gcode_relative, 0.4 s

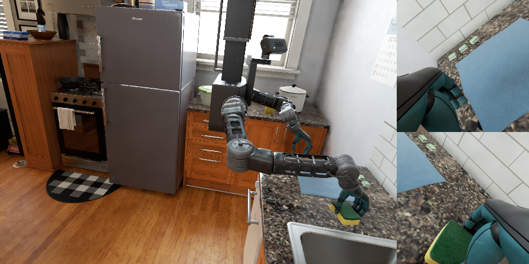R 516 -549 986, -8 -2 -100, 94 33 -8, 49, tips 16 11 125, 21 75 126, 4 74 126, -13 71 122. L 432 -71 987, 0 1 -100, -100 2 0, 45, tips 15 -17 124, 21 -77 125, 4 -77 125, -12 -78 122. Base. Camera 54 -1400 1597, -14 91 -40, 98 18 7

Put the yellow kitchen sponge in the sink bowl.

T1 G91 G1 X-5.8 Y-75.4 Z-1.9 A-0.2 B0.2 C-16.4 S33.4
T2 G91 G1 X0.0 Y0.0 Z0.0 A0.0 B0.0 C0.0 S45.4
